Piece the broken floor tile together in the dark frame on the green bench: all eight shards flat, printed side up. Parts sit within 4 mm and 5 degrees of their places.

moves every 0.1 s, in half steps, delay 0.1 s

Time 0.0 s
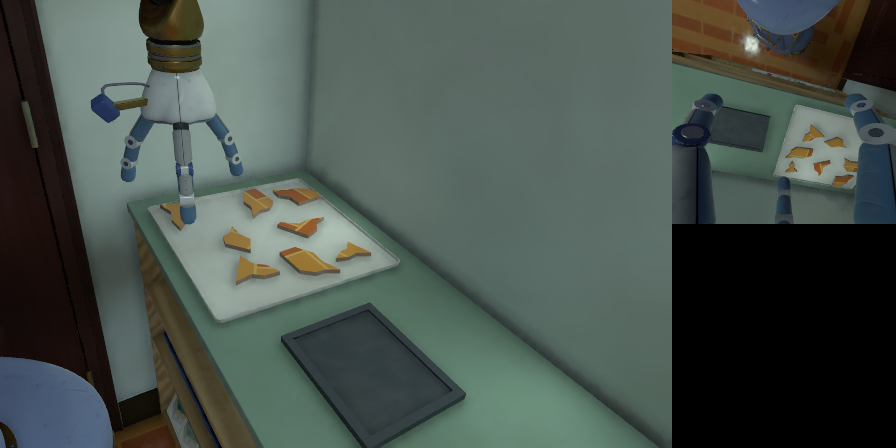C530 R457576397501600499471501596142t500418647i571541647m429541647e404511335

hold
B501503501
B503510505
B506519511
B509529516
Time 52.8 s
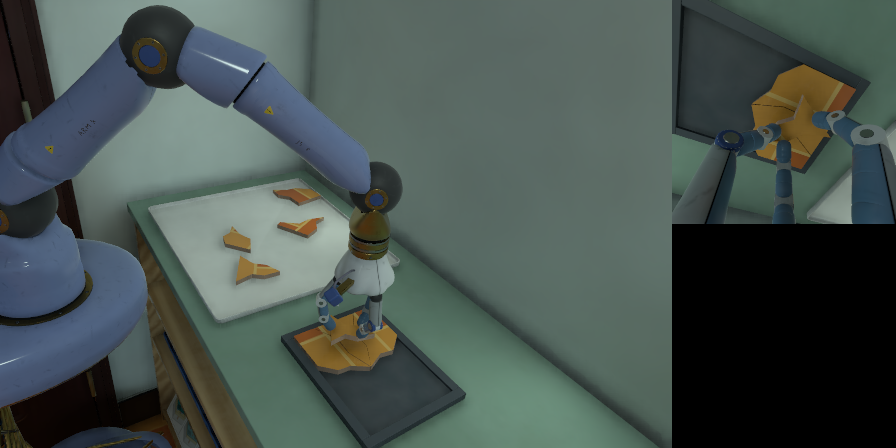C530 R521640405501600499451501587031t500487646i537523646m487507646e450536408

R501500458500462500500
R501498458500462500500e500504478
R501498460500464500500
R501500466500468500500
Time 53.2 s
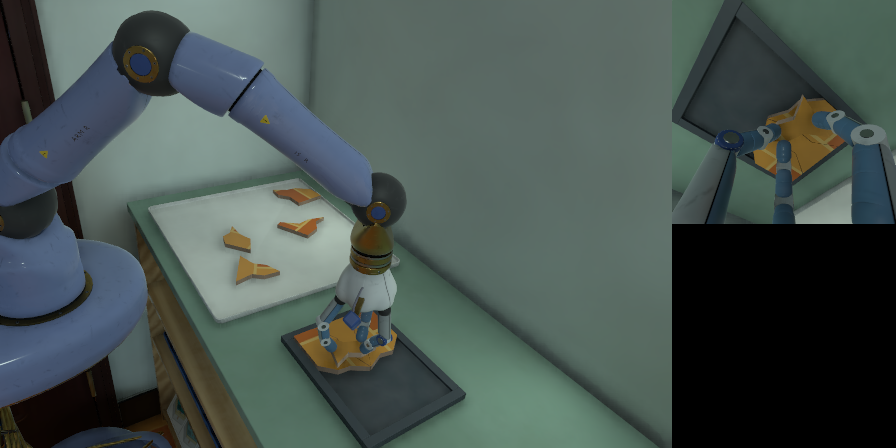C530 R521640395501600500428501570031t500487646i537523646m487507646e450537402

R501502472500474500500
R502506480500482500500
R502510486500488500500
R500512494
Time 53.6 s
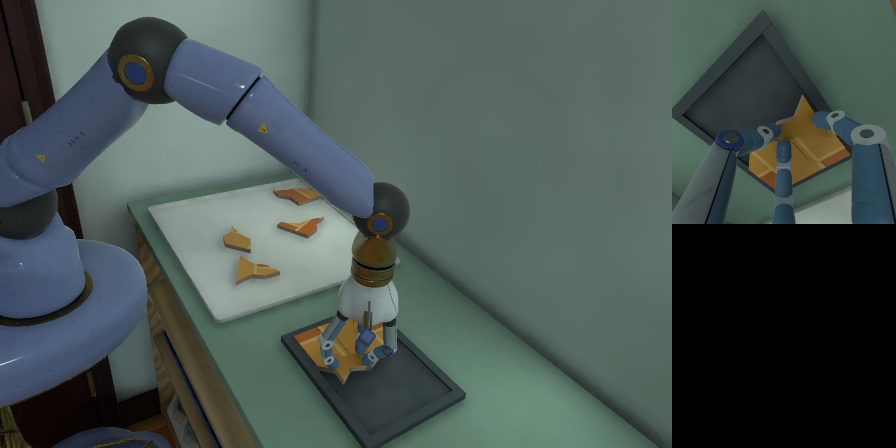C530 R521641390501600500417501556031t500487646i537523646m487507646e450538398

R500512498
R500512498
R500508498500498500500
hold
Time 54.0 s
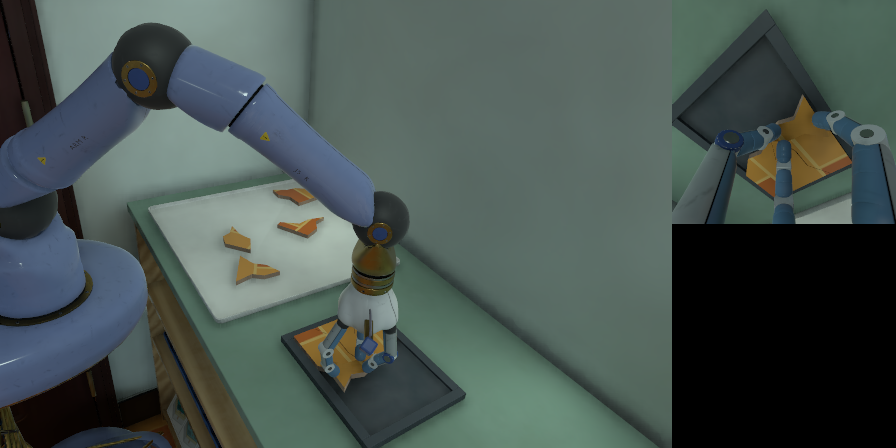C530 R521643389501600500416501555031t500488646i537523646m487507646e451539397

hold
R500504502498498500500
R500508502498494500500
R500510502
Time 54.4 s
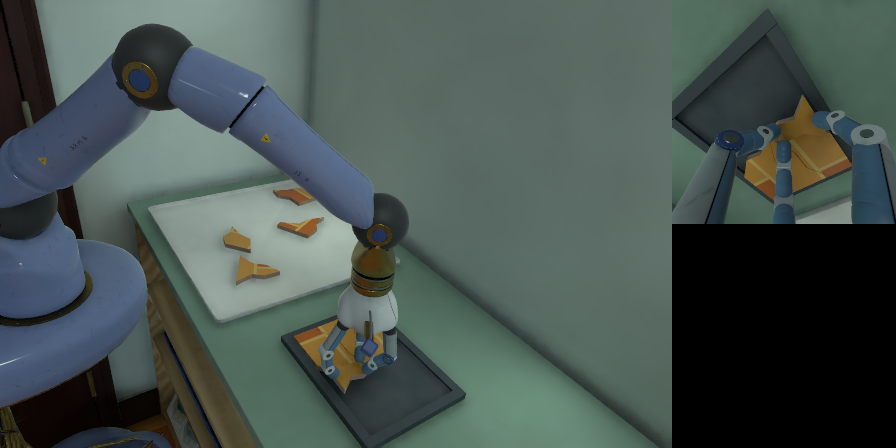C530 R521644390501600499415501553031t500488646i537523646m487507646e452539397

R498510500
R498510502
R498510502
R496506502
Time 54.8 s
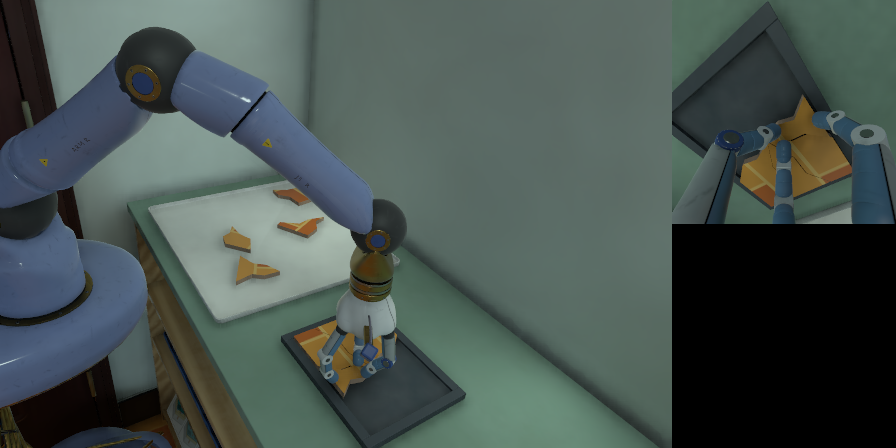C530 R521647390501600499415501552031t500488646i537523646m487507646e452540397

R494504504
R494500504
R496500504
hold
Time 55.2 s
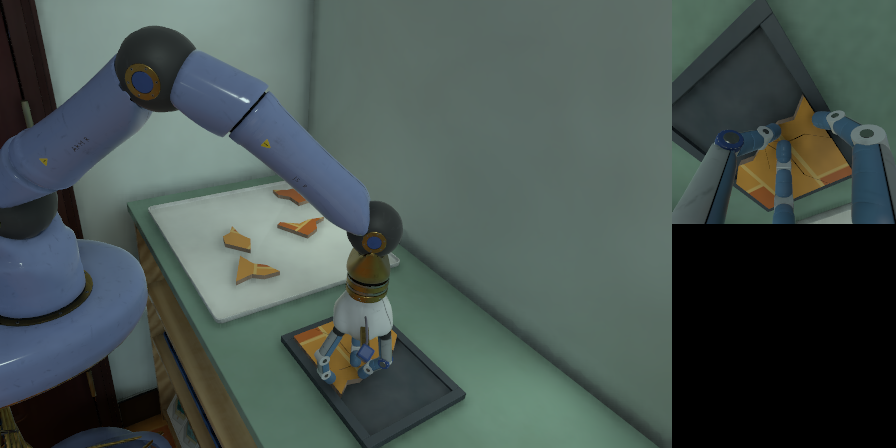C530 R520647391501600499415501552031t500488646i537523646m487507646e452540398

hold
hold
Rt500494499i508505500m496502499
Rt500495498i509505500
Ri510506500
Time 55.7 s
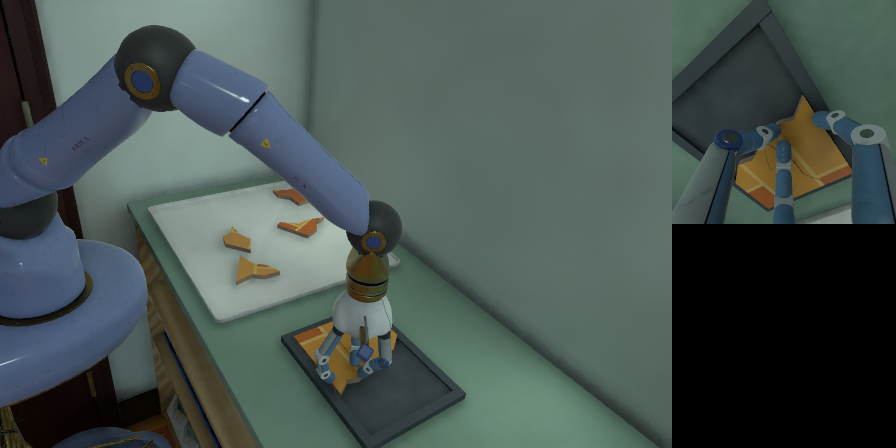C530 R520647391501600499415501552033t500486645i539523646m488507644e452540398

Rt500494501i505503500m494504501
Rt500496502i500499500m495503501
Ri498498500m497502501
Rm499501501
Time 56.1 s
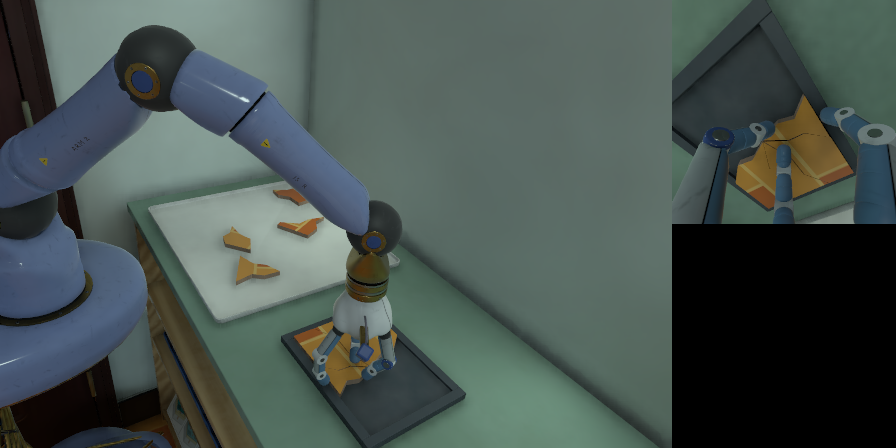C530 R520647391501600499415501552047t500479645i545527646m481511645e452540398

Rt500500501
Rm499501502
hold
Rm499501502
hold
Rt500489500i483490500m491505500
R498498500t500484500i488493500m484510499
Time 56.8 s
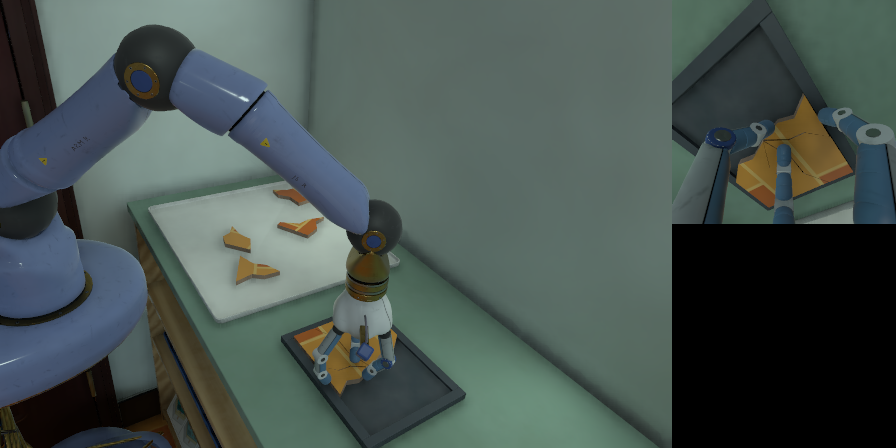C530 R520647391501600499415501552046t500479647i544526646m481511647e452539398

R498494502t500480500i496497500m476514499
R490486514500506500500t500481500i508504500m478513499
R481480528500512500500t500484500i512507500m485508500
R469472545500518500500m494503500
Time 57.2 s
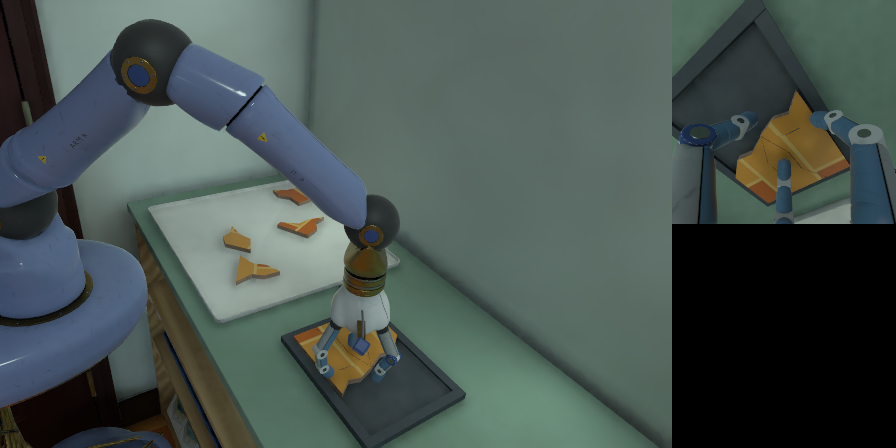C530 R518645393501600499416501555076t500455647i538522647m458525646e451538398

R459470561500524500500t500495500
R449474577500530500500i502501500
R442482587500534502500
R438490591500536502500
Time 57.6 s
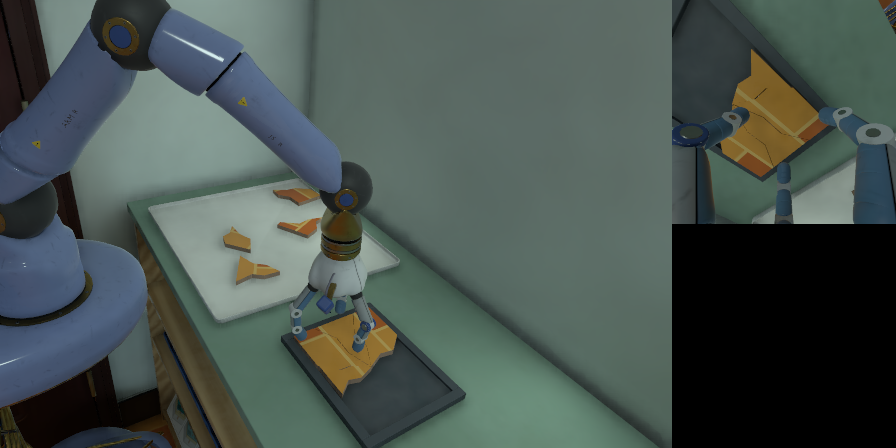C530 R509640407502600499428502570088t500448647i545526647m454526646e443530406

R438496591500536502500
R438498591502536500500
R438500591502536500500
R438498591500536502500
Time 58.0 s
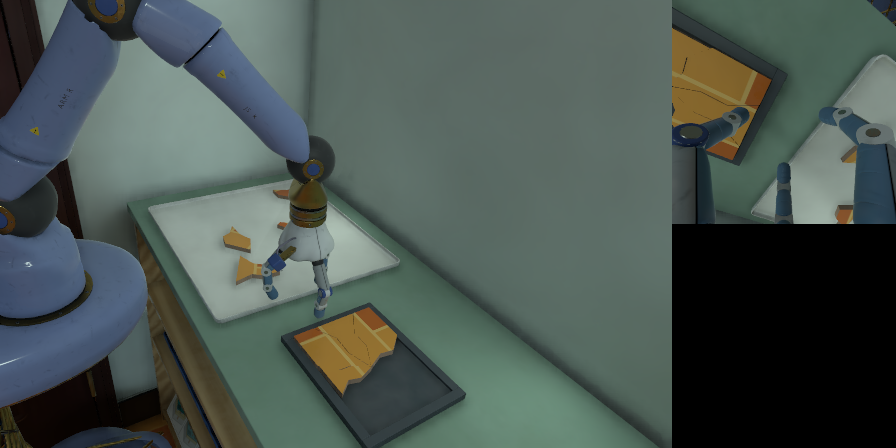C530 R496639426502600499450502586088t500448647i545526647m454526646e435524416

R436498591500536502500
R436500591502538502500
R436500591502538500500
R438498591500536500500
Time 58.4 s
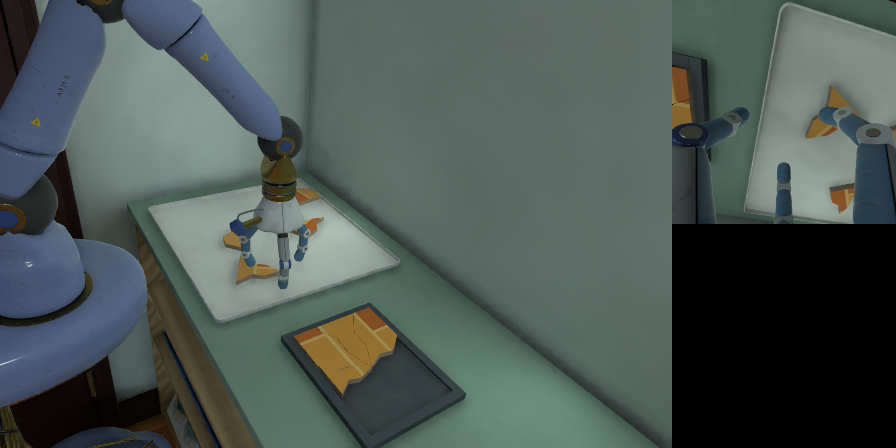C530 R482639446501600499475502597088t500448647i545526647m454526646e427520424

R438498593502536502500
R436500593502536502500
R438500589502536500500
R444500581500532500500
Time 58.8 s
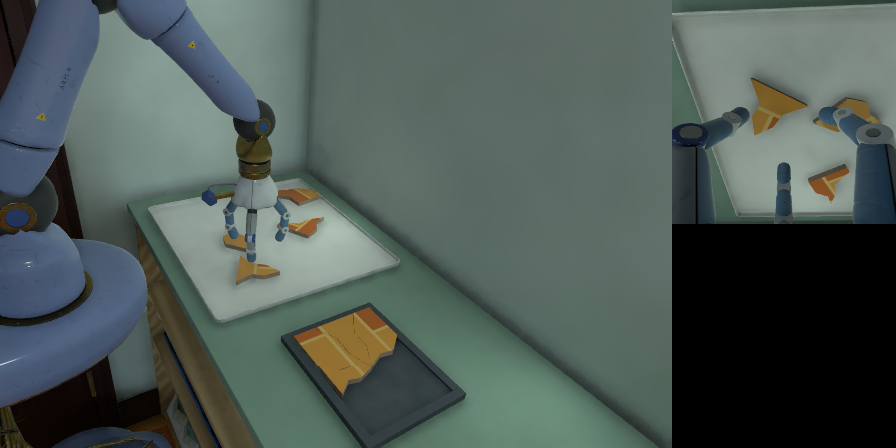C530 R469639465501600498502502600088t500448647i545526647m454526646e421519431

R453502569500528502500
R465510553502522502500e489506532
R475518538502514500500
R486520522502508500500
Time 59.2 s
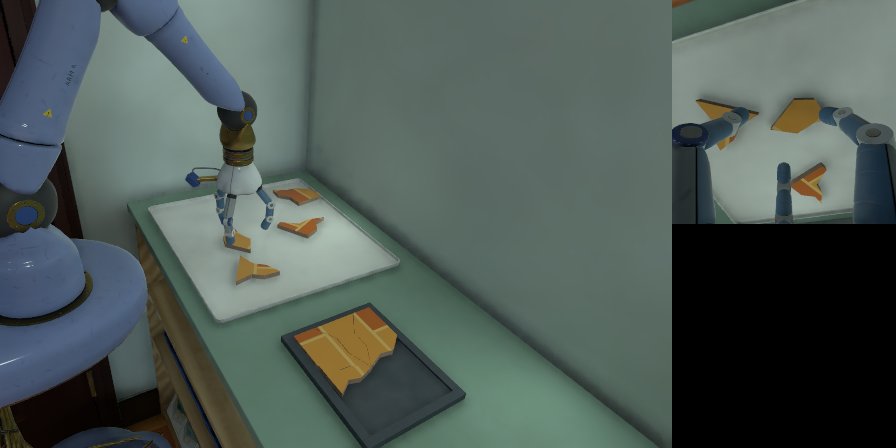C530 R459640479500600498521501598088t500448647i545526647m454526646e417520439

R494516510
R498512502
R500510500500500500500
hold
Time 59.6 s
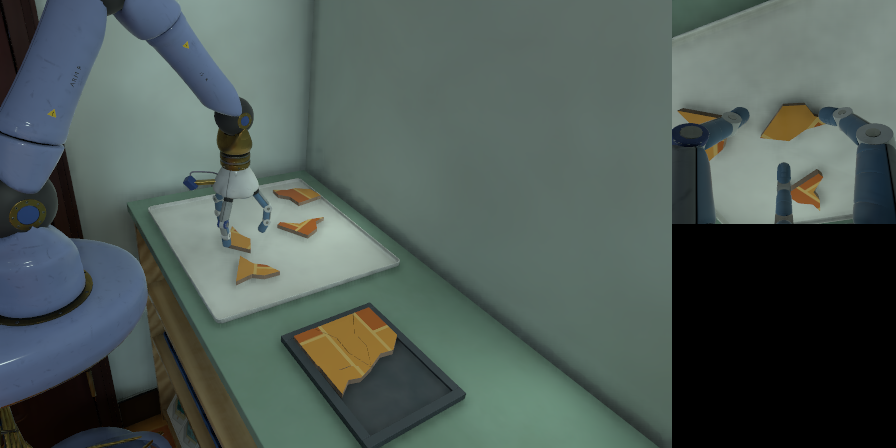C530 R458644481500600499523501597088t500448647i545526647m454526646e418521442

hold
hold
Rt500511500m508496501
Rt500512500m508496500
Rt500512500m508496500
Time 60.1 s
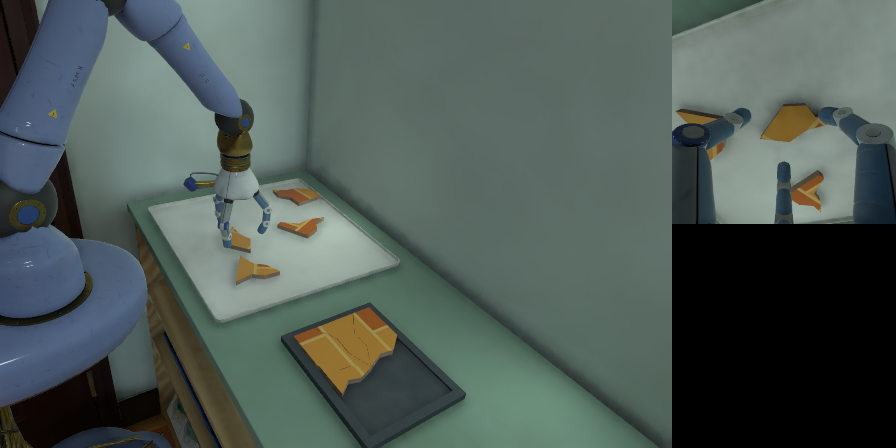C530 R458644481500600499523501597082t500453647i545526647m458524647e418522442

Rt500510500m506496500
Rt500510500
Rt500510500m503498500
hold
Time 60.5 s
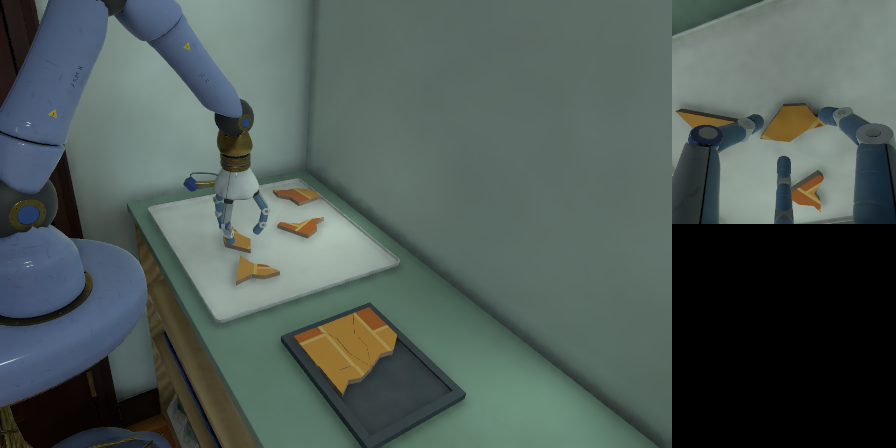C530 R458644481500600499523501597068t500467647i545526647m465520647e418522442

hold
hold
hold
R500510500
R500518500
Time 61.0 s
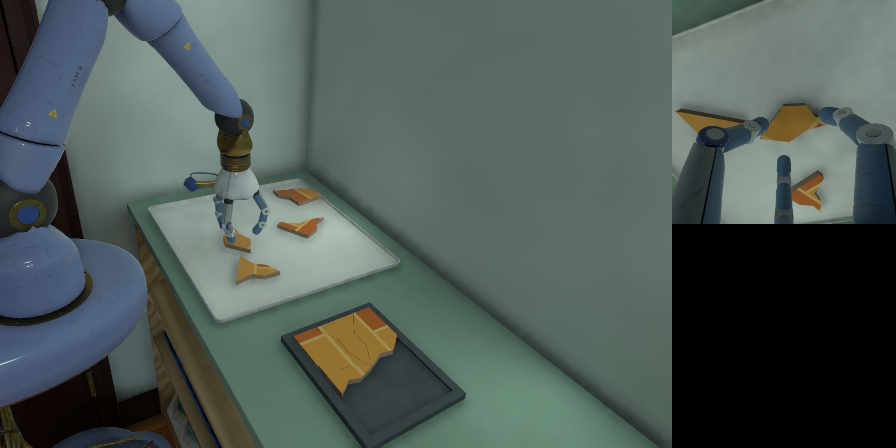C530 R458644481500600499523501597064t500472647i545526647m466520647e418522442

R502520500
R500518500
R500512500
R500508500
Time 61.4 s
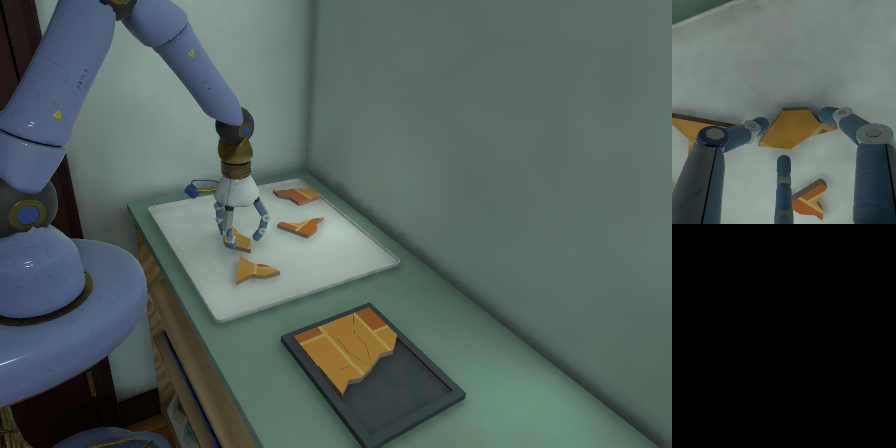C530 R458648481500600499523501597064t500472647i545526647m466520647e420523444

hold
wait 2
Rt500506500i496498500m504498500
hold
Rt500506500i496498500m504498500
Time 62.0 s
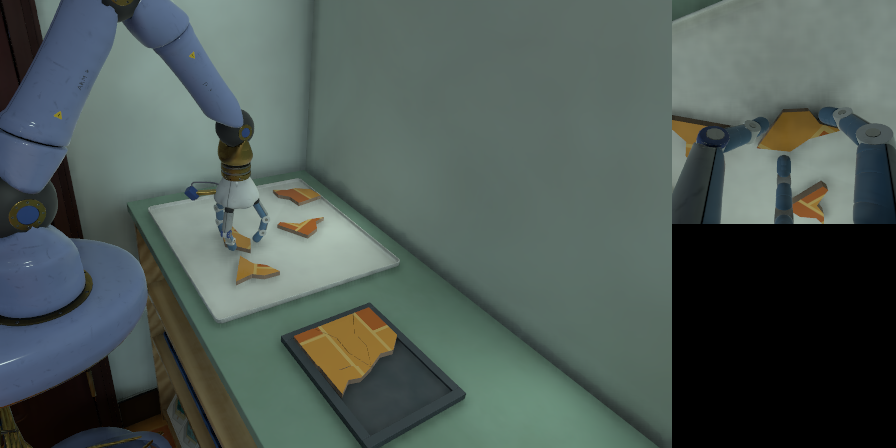C530 R458649481500600499523501597062t500473647i545526647m466519647e421524445

Rt500506500i496497500m504498500
Rt500506500i496497500m504498500
Rt500506500i496497500m504497500
Rt500501499i499500500m504497500
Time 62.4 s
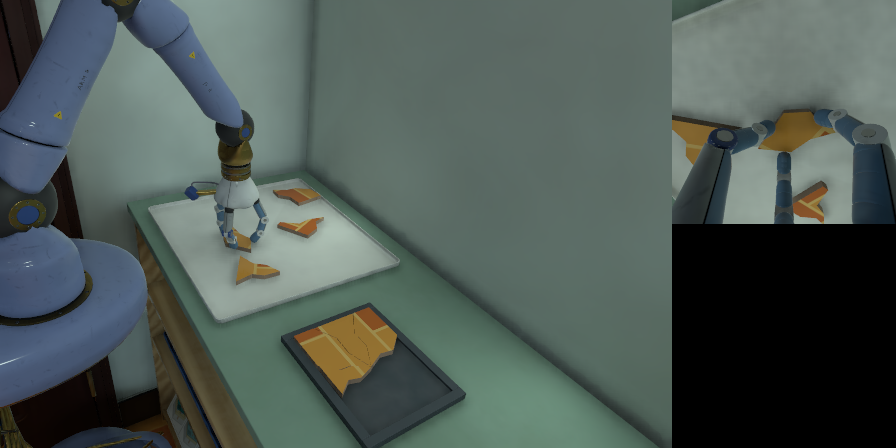C530 R458649481500600499523501597050t500481647i540523647m471517647e421524445

Rt500504498i495498499m504498499
Rt500507497i492496499m507496498
Ri492495498m507496497
Rt500506498i492495499m507496498
Ri491495499m508495497
